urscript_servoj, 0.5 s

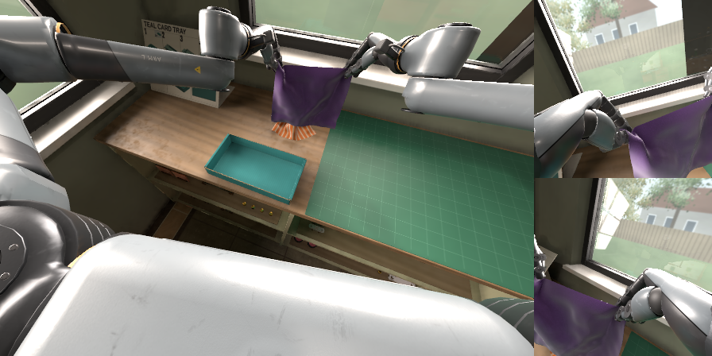R joints 94 81 -100 117 32 -25 105, 658 -127 1134, 31 43 -85, 94 1 34, 0, tips 15 39 125, 24 52 125, 6 52 126, -13 48 121. L joints 92 74 -97 116 31 -33 108, 661 78 1130, 31 -42 -85, -94 0 -34, 0, tips 15 -38 124, 24 -49 125, 6 -50 125, -13 -47 121. Torso joints 676. Base. Head 10 60. Camera 116 12 1414, 49 9 -87, 17 -98 0
servoj([1.6326, 1.4216, -1.7487, 2.0384, 0.5653, -0.4422, 1.8334]) # right
rq_move(255) # right
set_thumb([0.015, 0.039, 0.125]) # right
set_index([0.024, 0.052, 0.125]) # right
set_middle([0.006, 0.052, 0.126]) # right
set_ring([-0.013, 0.048, 0.121]) # right
servoj([1.6100, 1.2898, -1.6858, 2.0185, 0.5494, -0.5723, 1.8902]) # left
rq_move(255) # left
set_thumb([0.015, -0.038, 0.124]) # left
set_index([0.024, -0.049, 0.125]) # left
set_middle([0.006, -0.050, 0.125]) # left
set_ring([-0.013, -0.047, 0.121]) # left
set_torso([0.676])
set_base([0.000, 0.000, 0.0000])
set_head([0.1747, 1.0481])

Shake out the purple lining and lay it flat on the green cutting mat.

servoj([1.6323, 1.4240, -1.7485, 2.0401, 0.5650, -0.4420, 1.8331]) # right
set_thumb([0.018, 0.062, 0.118]) # right
set_index([0.023, 0.042, 0.121]) # right
set_middle([0.006, 0.044, 0.123]) # right
servoj([1.6110, 1.2901, -1.6860, 2.0201, 0.5492, -0.5739, 1.8896]) # left
set_thumb([0.018, -0.056, 0.118]) # left
set_index([0.023, -0.040, 0.121]) # left
set_middle([0.006, -0.045, 0.122]) # left
set_ring([-0.012, -0.047, 0.121]) # left
set_base([-0.013, -0.002, 0.3053])
set_head([0.1722, 1.0464])
